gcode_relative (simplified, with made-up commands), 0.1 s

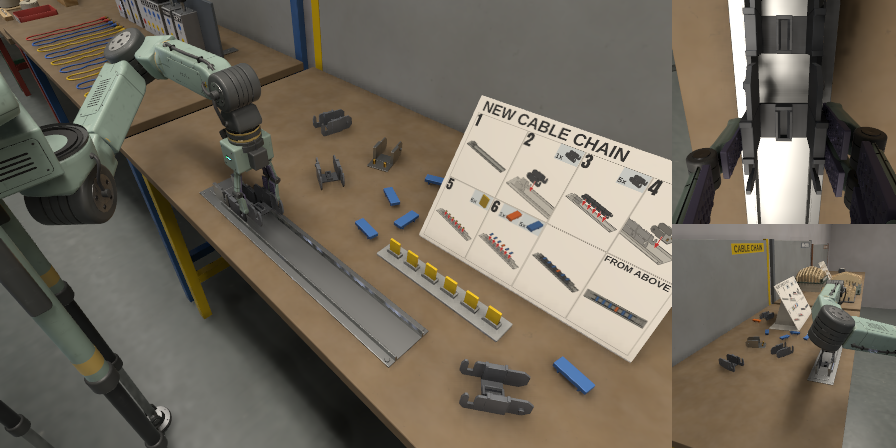R 521 -122 75, 1 0 -100, 100 0 1, 57. Base. Camera 187 -777 643, 47 57 -67, 75 -66 -4

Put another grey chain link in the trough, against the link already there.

G91 G1 X0.0 Y-0.4 Z-7.8 A0.0 B0.0 C0.0 S47.8
